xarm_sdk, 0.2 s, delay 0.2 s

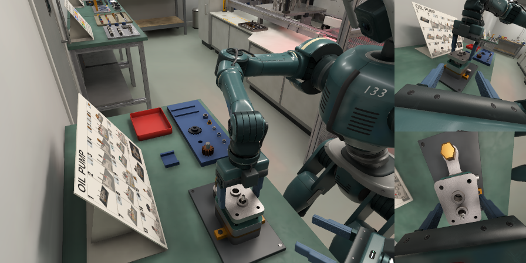R 469 59 114, 1 1 -100, -100 2 -1, 84. L 395 219 138, 45 -88 -13, -89 -45 -1, 75. Base. Camera 725 446 631, -29 -76 -57, -93 37 -2
right.set_servo_cartesian([469.0, 59.0, 113.6, -179.7, 0.5, -90.9])
right.set_gripper_position(648)
left.set_servo_cartesian([395.0, 219.5, 137.9, -177.8, -82.3, -65.2])
left.set_gripper_position(579)
base.move(0.0, 0.0, 0.0)

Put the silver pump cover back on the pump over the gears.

right.set_servo_cartesian([468.9, 58.9, 104.3, -179.6, 0.5, -91.0])
right.set_gripper_position(564)
left.set_servo_cartesian([394.6, 219.6, 137.7, -177.8, -82.3, -65.2])
base.move(0.1, 0.0, 0.0)
